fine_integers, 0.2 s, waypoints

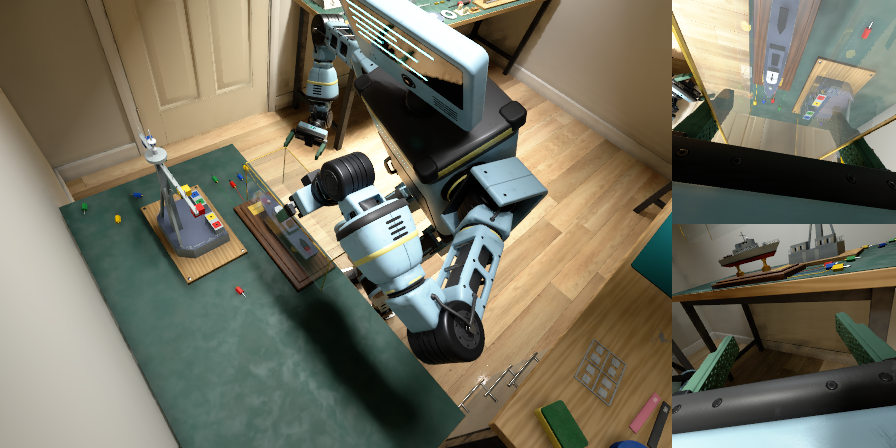R 259 -345 -19, 68 73 0, 73 -68 1, 108. L 450 91 262, 12 -45 -89, 97 26 0, 106. Base. Camera 687 539 889, -36 -48 -80, -90 40 17
25894,-34544,-1872,-17348,-7600,-17456,10825,44995,9083,26160,16601,21652,-4101,10593,0,0,0

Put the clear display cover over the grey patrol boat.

25872,-34552,-1870,-17344,-7601,-17459,10825,45055,6394,26259,16611,21616,-4131,9590,21,1,0
